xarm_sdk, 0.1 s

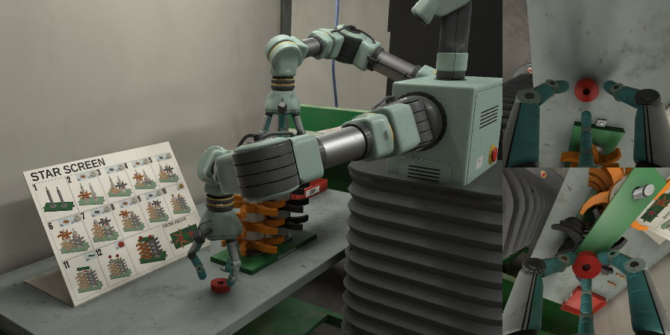R 401 115 1045, 0 0 -100, 100 7 0, 36, tips 0 -25 145, 23 13 146, -23 14 146. L 346 424 823, 0 0 -100, 75 67 0, 60, tips 0 38 147, 33 -19 147, -33 -19 147. Base. Camera -348 1234 1331, 59 -77 -25, -80 -61 1
right.set_servo_cartesian([401.0, 115.2, 1044.5, -179.8, 0.0, 93.8])
right.set_gripper_position(216)
right.move_thumb(0.0, -25.1, 145.3)
right.move_index(23.2, 13.2, 146.1)
right.move_middle(-22.7, 13.7, 145.8)
left.set_servo_cartesian([346.2, 424.4, 823.1, -179.9, -0.1, 131.8])
left.set_gripper_position(361)
left.move_thumb(0.0, 38.2, 146.5)
left.move_index(33.1, -19.0, 146.9)
left.move_middle(-33.1, -19.1, 146.7)
base.move(0.0, 0.0, 0.0)

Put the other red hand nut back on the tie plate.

right.set_servo_cartesian([400.8, 115.0, 1042.5, -179.8, 0.1, 52.0])
right.set_gripper_position(129)
right.move_thumb(0.0, -6.6, 136.7)
right.move_index(-3.2, -0.7, 131.1)
right.move_middle(3.7, 1.0, 131.0)
left.set_servo_cartesian([346.3, 424.4, 822.9, -179.9, -0.1, 131.8])
left.set_gripper_position(362)
left.move_thumb(0.0, 38.0, 146.9)
left.move_index(33.5, -18.8, 147.0)
left.move_middle(-33.5, -18.9, 146.8)
base.move(0.1, 0.2, 0.0)
